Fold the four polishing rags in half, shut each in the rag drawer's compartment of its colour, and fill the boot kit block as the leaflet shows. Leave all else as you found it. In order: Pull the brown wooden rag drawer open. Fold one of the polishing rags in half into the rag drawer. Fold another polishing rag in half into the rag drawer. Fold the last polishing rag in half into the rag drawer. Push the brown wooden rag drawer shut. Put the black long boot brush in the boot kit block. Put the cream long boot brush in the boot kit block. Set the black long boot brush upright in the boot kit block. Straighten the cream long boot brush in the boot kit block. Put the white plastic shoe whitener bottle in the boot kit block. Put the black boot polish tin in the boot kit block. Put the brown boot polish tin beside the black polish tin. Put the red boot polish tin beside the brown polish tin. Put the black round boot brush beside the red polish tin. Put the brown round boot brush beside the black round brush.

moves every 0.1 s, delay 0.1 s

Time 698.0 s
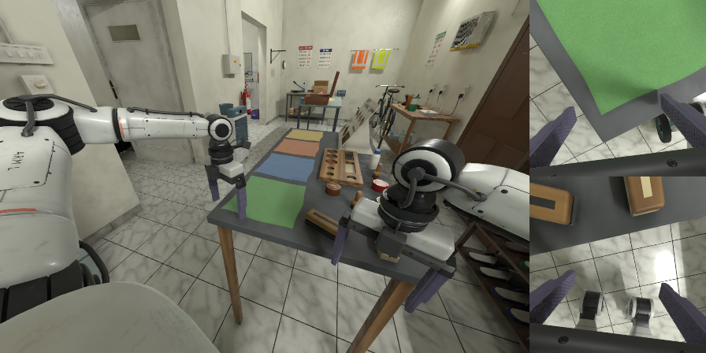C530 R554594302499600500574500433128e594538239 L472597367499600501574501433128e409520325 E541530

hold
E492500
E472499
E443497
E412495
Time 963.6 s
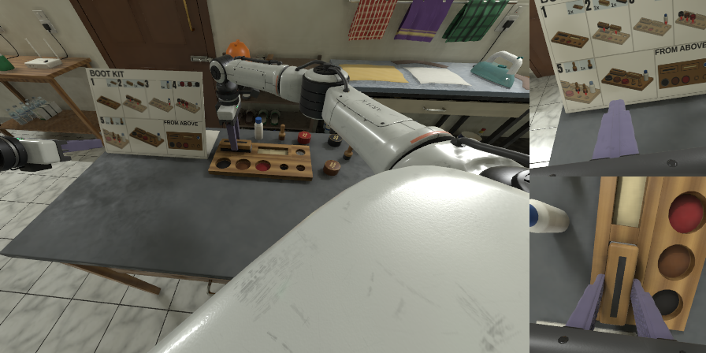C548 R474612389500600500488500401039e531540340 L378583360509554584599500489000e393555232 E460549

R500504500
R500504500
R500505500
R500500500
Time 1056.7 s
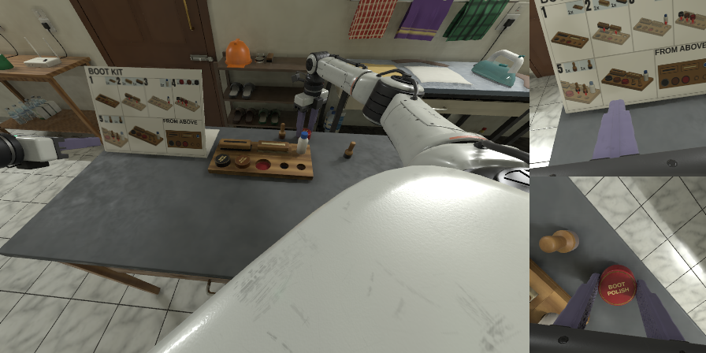C548 R547615411500600499583500555054e568544339 L378582360509554584599500489000e393554232 E460549

R500500500500500500490
R500500500500500500490
R500500500500500500490
hold
hold
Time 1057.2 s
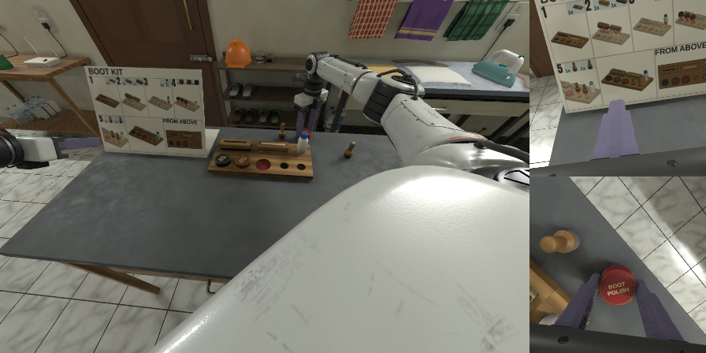C548 R546615411500600499583500555054e568544339 L378582360509554584599500489000e393554232 E460549

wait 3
R500497500
R500492500
R500485499
R499480498
R497475497
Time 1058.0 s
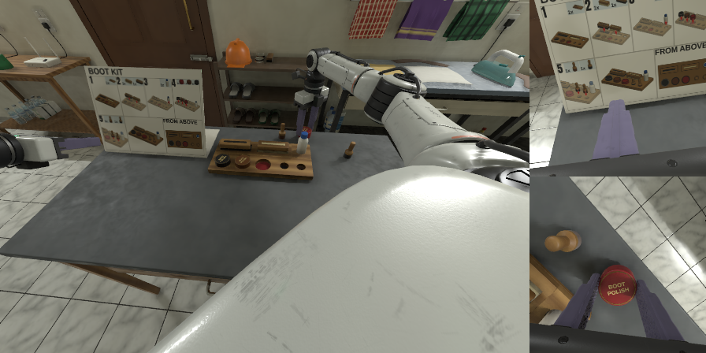C548 R546610410500600499583500555054e569542339 L378582360509554584599500489000e393554232 E460549

R494472494
R490471490
R486471487
R482474483499500500500e506490498
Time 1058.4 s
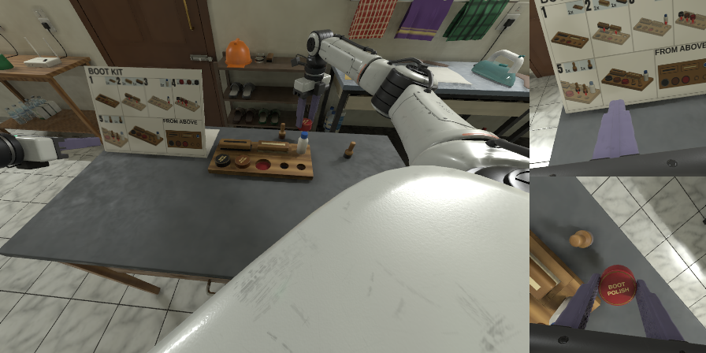C548 R543598407500600500583500555054e572538339 L378582360509554584599500489000e393554232 E460549

R478479478e506493498
R474486475e506496498
R472492473
R470495471
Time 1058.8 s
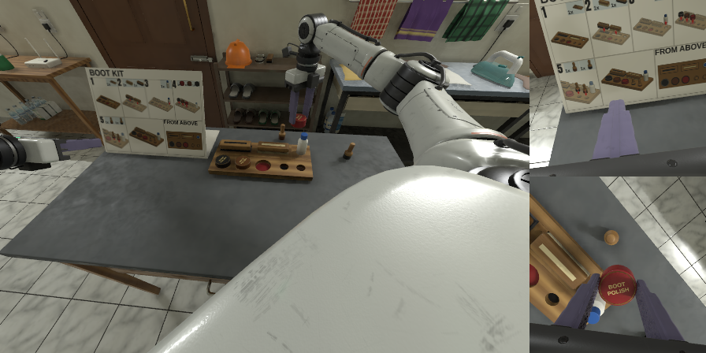C548 R532591398501600500583500555054e575538338 L378583360509554584599500489000e393555232 E460549

R470498469
R470501469
R471504469
R472507469
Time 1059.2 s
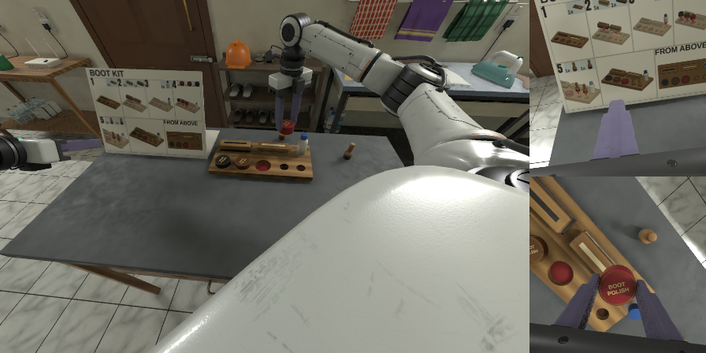C548 R519591385501600499583500555054e575539338 L378583360509554584599500489000e393555232 E460549

R473510470
R475515472e496503501
R478519474
R482520479
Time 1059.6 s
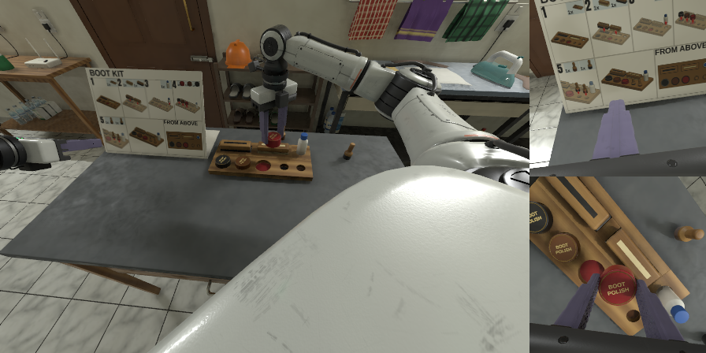C548 R507596372501600499583500555054e572541339 L378583360509554584599500489000e393554232 E460549

R486520483
R491518488
R494516492
R496513495
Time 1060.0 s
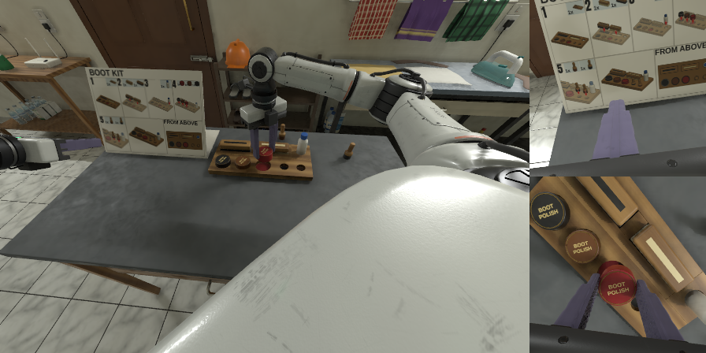C548 R502605365500600499583500555054e571544339 L378583360509554584599500489000e393554232 E460549

R498509497
R499504499
hold
hold
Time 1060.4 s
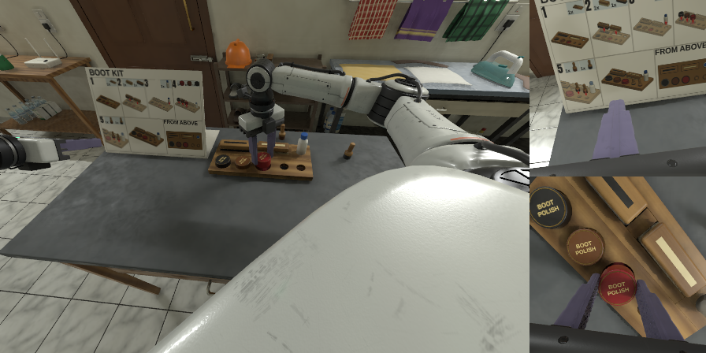C548 R501608364500600499583501555054e571545339 L378583360509554584599500489000e393554232 E460549

hold
R501501500
R501503500
R501503500
R500503500
R500503500
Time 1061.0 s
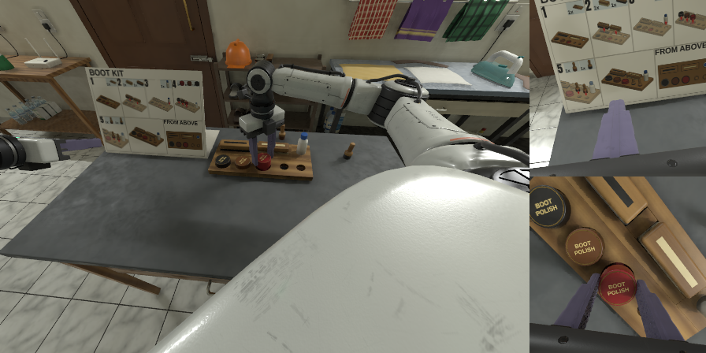C548 R501609364500600499583501555054e571546338 L378583360509554584599500489000e393554232 E460549

R500504500
R500504500
R500503500
R500503500
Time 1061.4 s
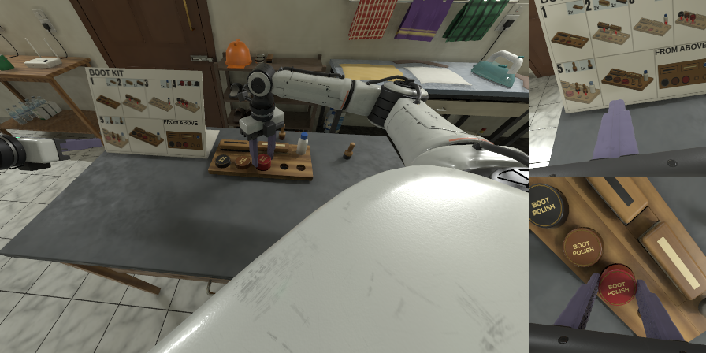C548 R501611364500600499583501555054e571546338 L378583360509554584599500489000e393554232 E460549

R500503500
R500503499
R500503499
R500503500
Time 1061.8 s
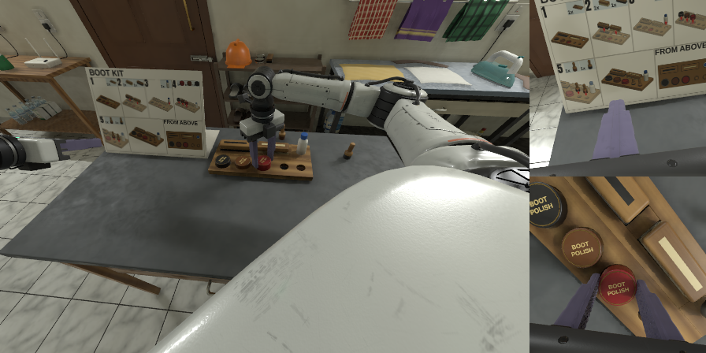C548 R501612364500600499583501555054e571547338 L378583360509554584599500489000e393554232 E460549

R500503501
R500503500
R500503500
R500504500
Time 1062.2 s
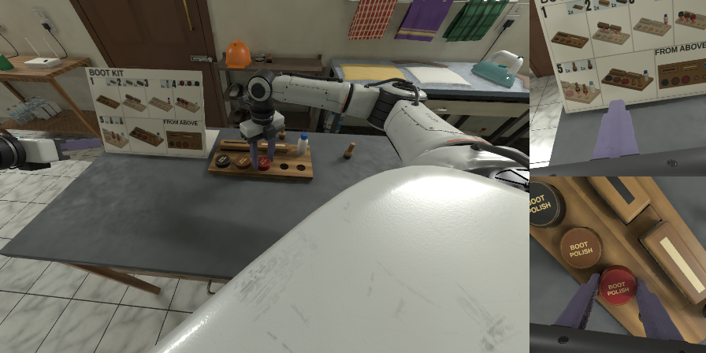C548 R501614364500600499583501555054e571547338 L378583360509554584599500489000e393554232 E460549

R500504500
R500500500
hold
hold
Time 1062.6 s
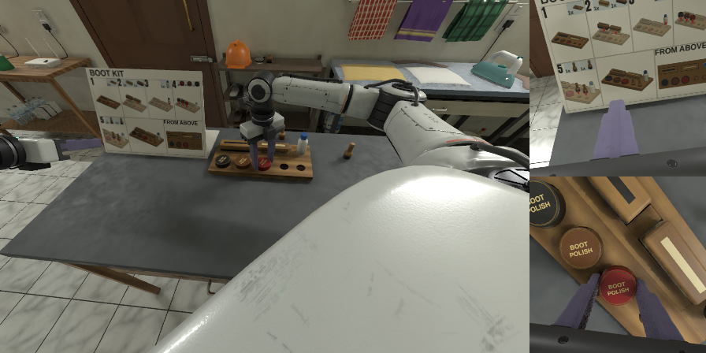C548 R501614364500600499583501555054e571548338 L378583360509554584599500489000e393554232 E460549

hold
hold
hold
R500500500500500500514
R500500500500500500512
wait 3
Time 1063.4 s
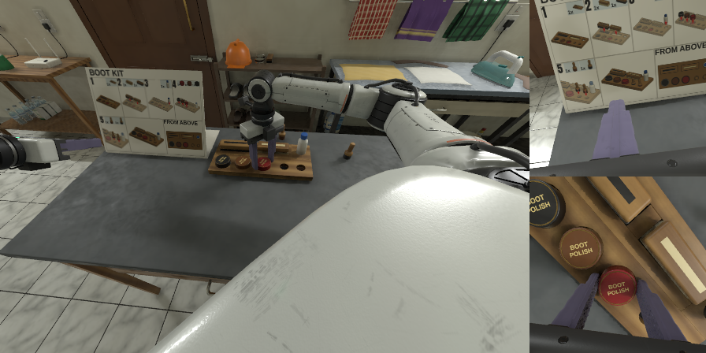C548 R501614364500600499583501555068e571548338 L378583360509554584599500489000e393554232 E460549

hold
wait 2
R500496500
R500492500
R501487500
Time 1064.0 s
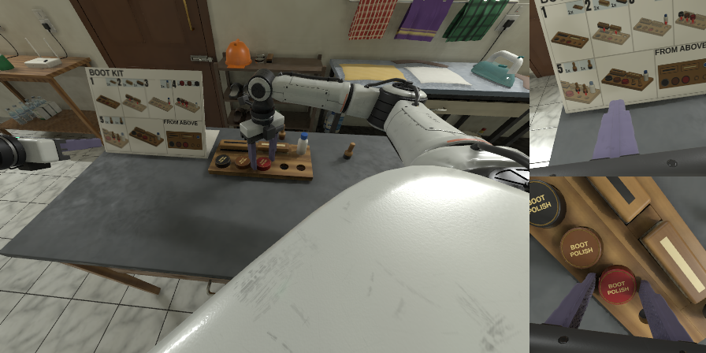C548 R501612364500600499583501555066e571547338 L378583360509554584599500489000e393554232 E460549

R504483500500499500503
R508480501
R513479501500500500496
R520480501
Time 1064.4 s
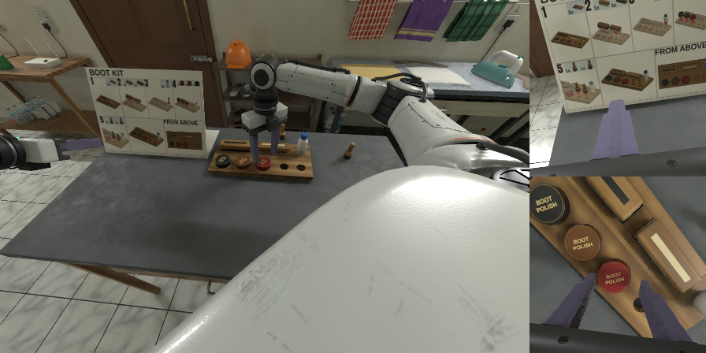C548 R504604364500600499583501556069e574544338 L378583360509554584599500489000e393554232 E460549

R527481500499500500489
R534485500
R539490500500500500485
R542493500
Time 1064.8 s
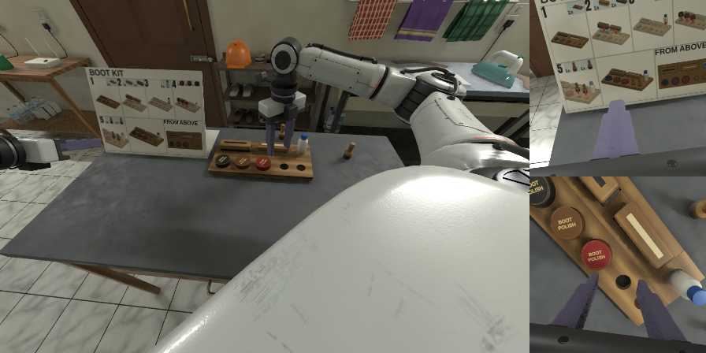C548 R519597364499600499583501556054e586541333 L378583360509554584599500489000e393554232 E460549

R543494501500500499497
R543494502
R542495504500500500497
R542496506
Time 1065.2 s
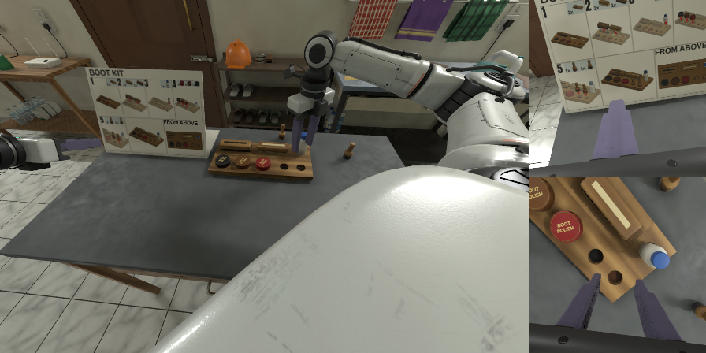C548 R538594365499600500583501556048e600538324 L378583360509554584599500489000e393554232 E460549

R541497507
R541498510
R541499512
R541499514
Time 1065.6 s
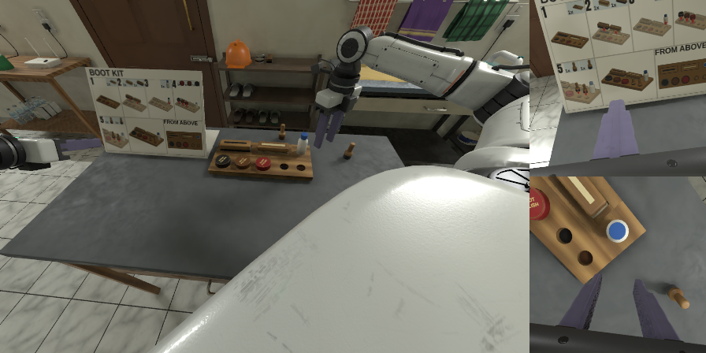C548 R556593368499600499583501556048e608535315 L378583360509554584599500489000e393554232 E460549

R540500515500501499497
R538503515
R535506514500500499507
R531512513
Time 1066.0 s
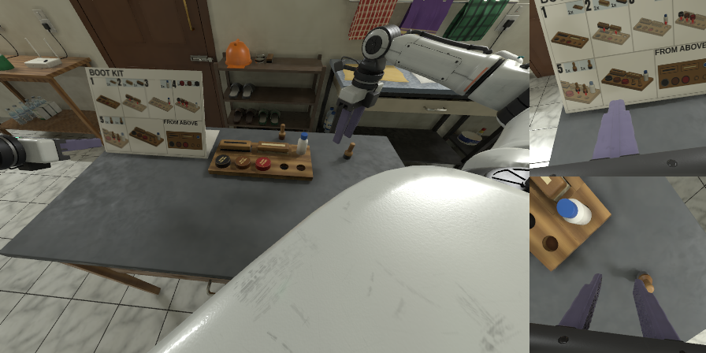C548 R573595374500600499583501555045e612533311 L378583360509554584599500489000e393554232 E460549

R526517511
R521521509
R515523506
R509521504501500500500
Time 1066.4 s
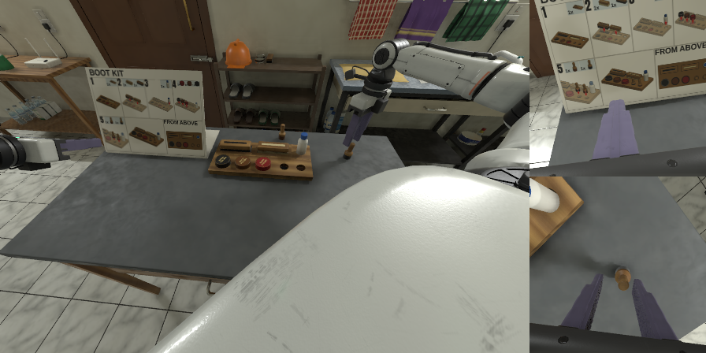C548 R583604378500600499583501555045e612533310 L378583360509554584599500489000e393554232 E460549

R504519502501500500503
R502515501
R501510501500500500496
hold
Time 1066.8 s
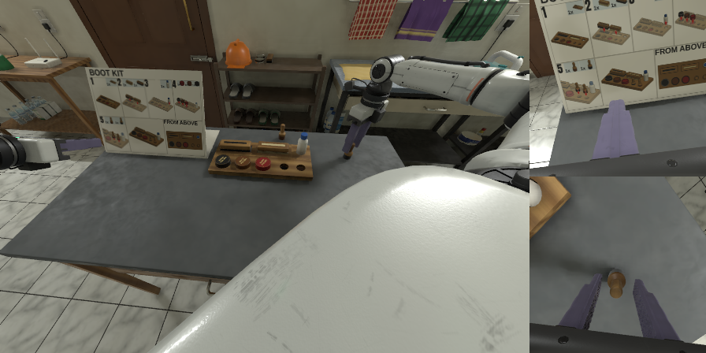C548 R584610379500600499583501556048e612533310 L378583360509554584599500489000e393554232 E460549

R500501500
R500500500501500500506
hold
hold
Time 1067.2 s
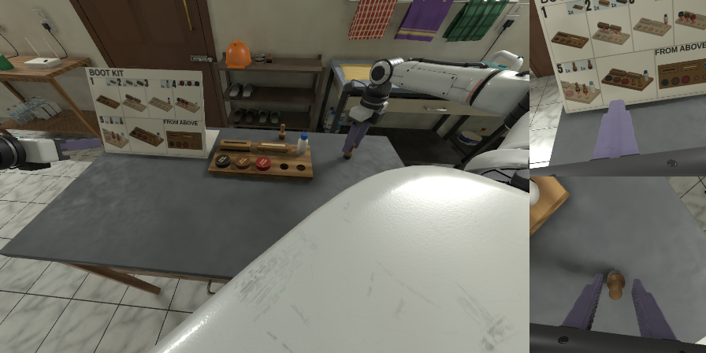C548 R584611379500600500583500556044e612533310 L378583360509554584599500489000e393554232 E460549

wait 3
R499500498500500500488
R499500496500500500482
hold
hold
